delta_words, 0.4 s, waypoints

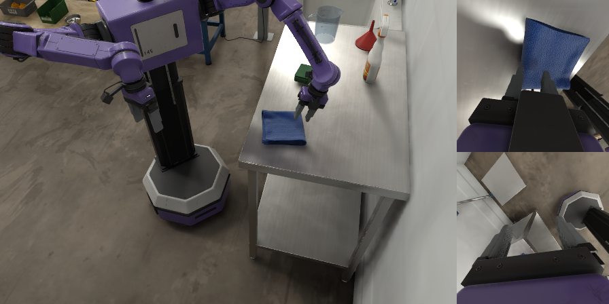R -286 769 772, 9 98 -15, -75 17 64, 86. L 228 981 984, -30 96 1, -96 -30 2, 37. Camera 1951, -4 77 64, 100 5 0

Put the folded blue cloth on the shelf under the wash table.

R left 1 L right 8 down 44 near 6 tipleft 3
